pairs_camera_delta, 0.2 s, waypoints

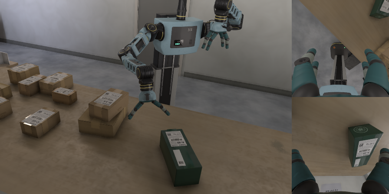R 16 100 1145, 10 99 12, 99 -10 2, 112, tips 19 -95 113, 19 92 115, -19 92 115, -19 -92 115. L 382 -279 1293, -5 88 47, -92 15 -37, 112, tips 19 66 131, 19 -66 131, -19 -66 131, -19 66 131. Camera 798, 5 -88 -47

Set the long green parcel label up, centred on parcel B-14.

R: position x=+91 y=+22 z=-17 rotation rx=-6.6 ry=-5.9 rz=+2.0 thumb thumb_x=+0 thumb_y=+1 thumb_z=+1 index index_x=+0 index_y=+2 index_z=-2 middle middle_x=+0 middle_y=+2 middle_z=-2 ring ring_x=+0 ring_y=-2 ring_z=-2 | L: position x=+0 y=+0 z=+0 rotation rx=+0.0 ry=+0.0 rz=+0.1
